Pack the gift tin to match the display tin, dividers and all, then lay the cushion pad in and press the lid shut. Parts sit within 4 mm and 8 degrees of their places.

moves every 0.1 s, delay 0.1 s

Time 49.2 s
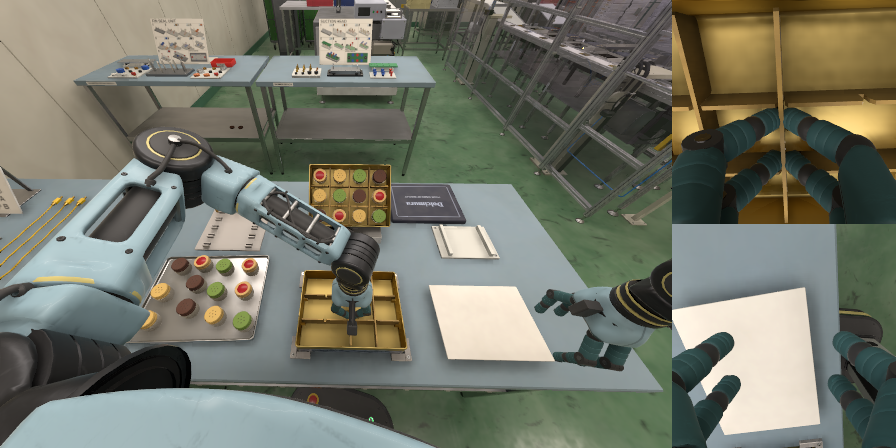C550 R607614279500600500484500401070t519457631i519543631m481543631r481457631e627552206 L509636298500600500400500505000t519505631i519491631m481493631r481507631e441551318 E515550

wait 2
Lt500494498i500511495m500510496r500490495
Lt501500500i500501500m500501500r500499500
Lt500502500i500498500m500498500r500502500
Lt500504500i500496500m500496500r500504500
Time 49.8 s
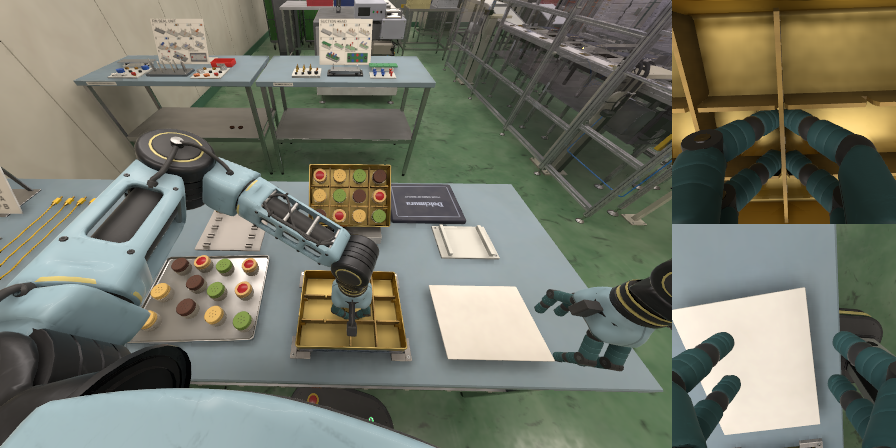C550 R607614279500600500484500401070t519457631i519543631m481543631r481457631e627552206 L509637298500600500400500505000t519506632i519490631m481492632r481508632e441551318 E515550

Lt500509499i500492499m500492499r500508499
Lt500509499i500492499
Lt500505500i500498500m500496500r500504500
Lm500499500
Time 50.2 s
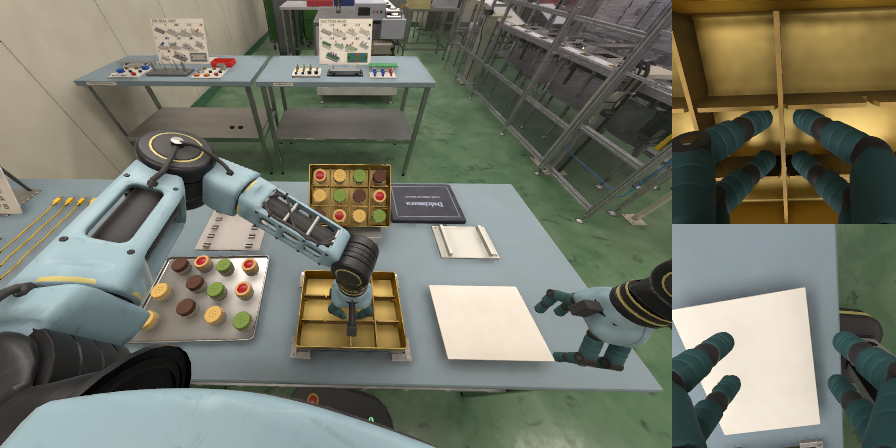C550 R607614279500600500484500401070t519457631i519543631m481543631r481457631e627552206 L509637298500600500400500505016t519515631i519483631m481485631r481515631e441551318 E515550

L499499500
L499498500
L499491500
L499481499e499487499
Re500500502 L495470503
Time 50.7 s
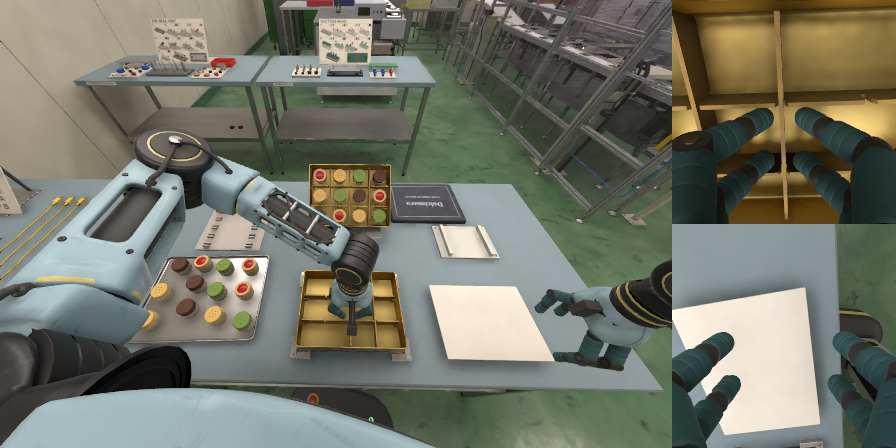C550 R607614279500600500484500401070t519457631i519543631m481543631r481457631e627552206 L509635298500600500400500505014t519515631i519485631m481485631r481515631e441551318 E515550

L488463509500498500500
L479465517500493500500
L471476525500485500500
L464487531499480501500
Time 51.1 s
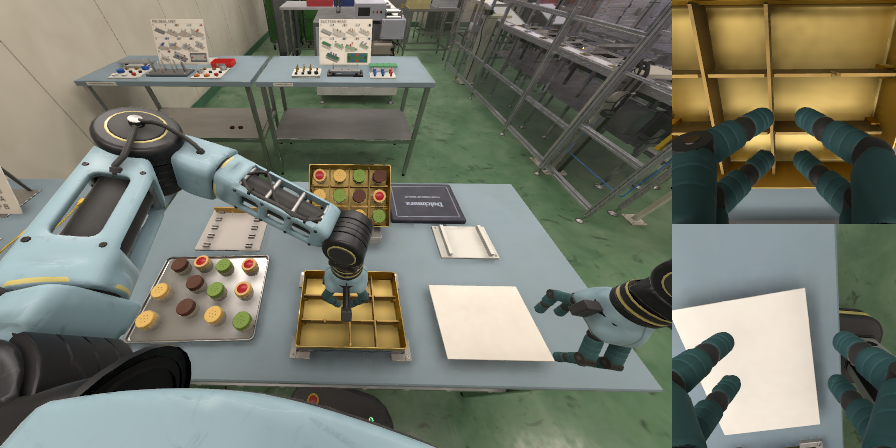C550 R607614279500600500484500401070t519457631i519543631m481543631r481457631e627552206 L504624302500600500400500501014t519515631i519485631m481485631r481515631e435544317 E515550

L459495537499477501500
L455499540500477501500
L454500542501476500500
L453500542501476500500
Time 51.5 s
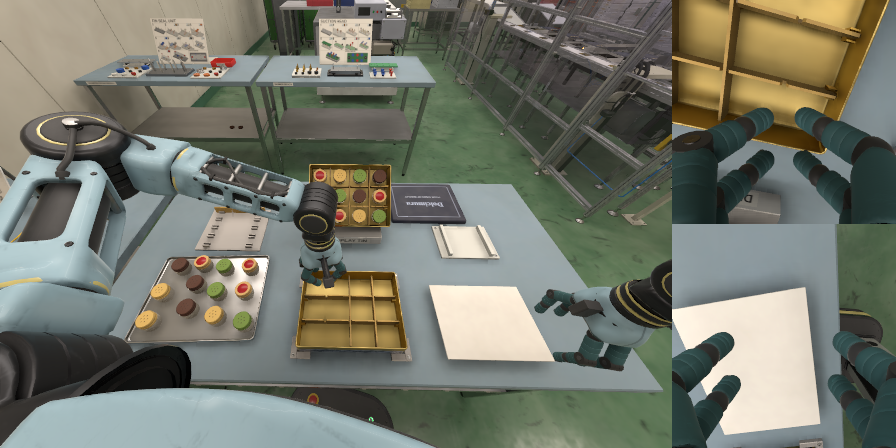C550 R607614279500600500484500401070t519457631i519543631m481543631r481457631e627552206 L491622315500600499403500474014t519515631i519485631m481485631r481515631e420543312 E515550

L453500542500476501500
L453500541500477501500e473501483
L454500542500477501500
L454500542501476501500
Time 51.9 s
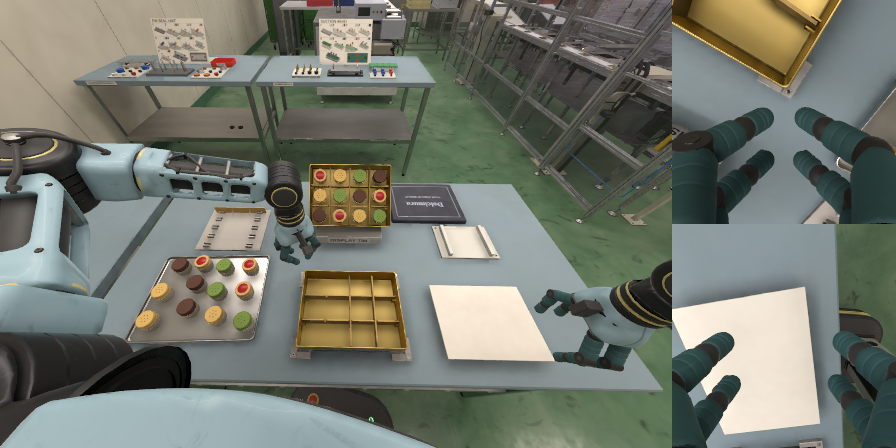C550 R607614279500600500484500401070t519457631i519543631m481543631r481457631e627552206 L475622329500600499415500448014t519515631i519485631m481485631r481515631e407545305 E515550

L454499542501476501500
L453500542501476501500
L454500542501477501500
L454500542501477501500
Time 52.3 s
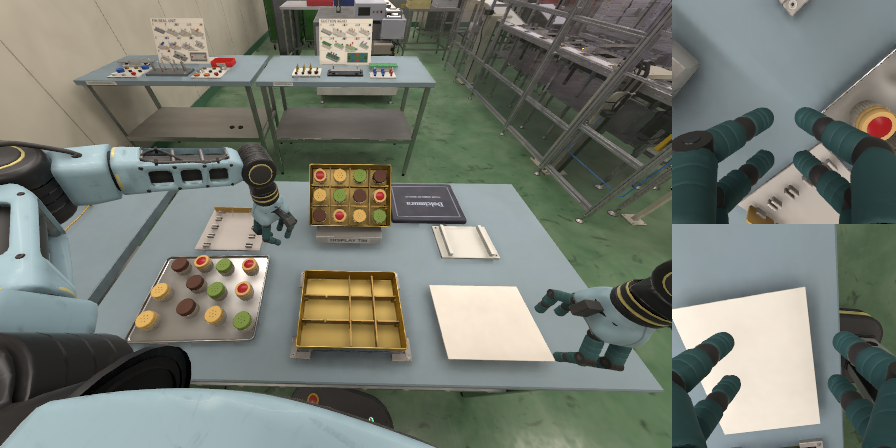C550 R607614279500600500484500401070t519457631i519543631m481543631r481457631e627552206 L459622344500600499433500426014t519515631i519485631m481485631r481515631e400546300 E515550

L454499542501477501500e499499499
L454499542501476500500
L454499542501476500500
L454500541501476501500
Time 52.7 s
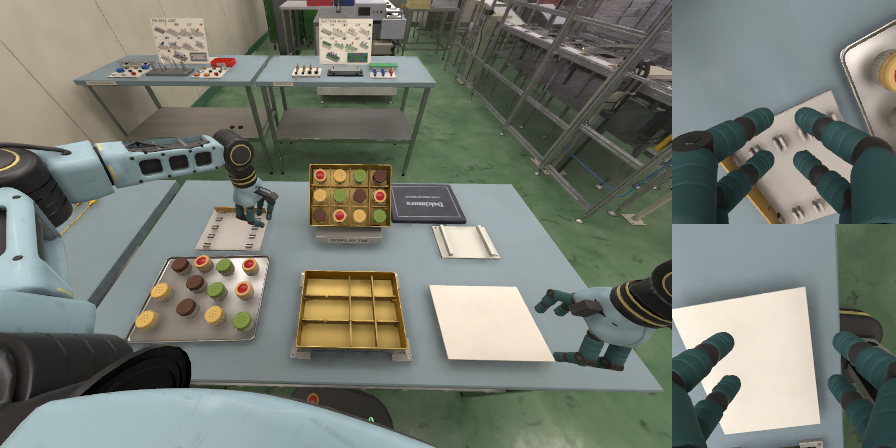C550 R607614279500600500484500401070t519457631i519543631m481543631r481457631e627552205 L443622359501600499457500410014t519515631i519485631m481485631r481515631e399546299 E515550

L454500542501477501500
L457500540501477501500
L460501537501477501500
L467503531501481501500
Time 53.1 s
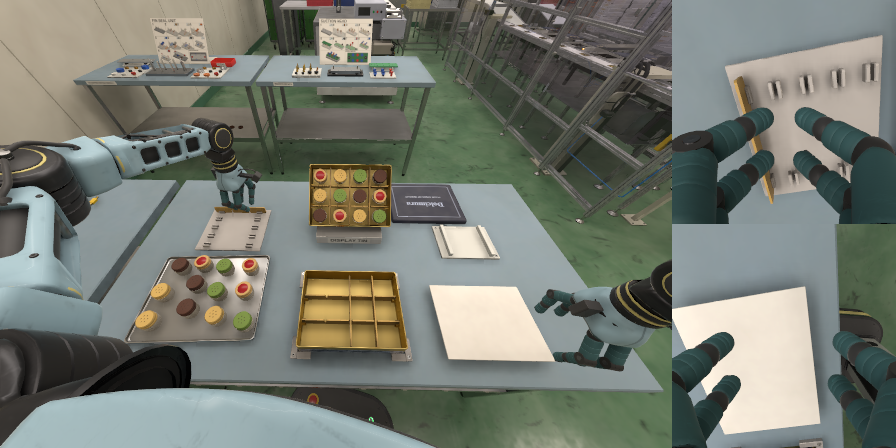C550 R607614279500600500484500401070t519457631i519543631m481543631r481457631e627552205 L427622373501600499483499401014t519515631i519485631m481485631r481515631e402548302 E515550

L474505524501487501500
L483506516501493501500
hold
hold
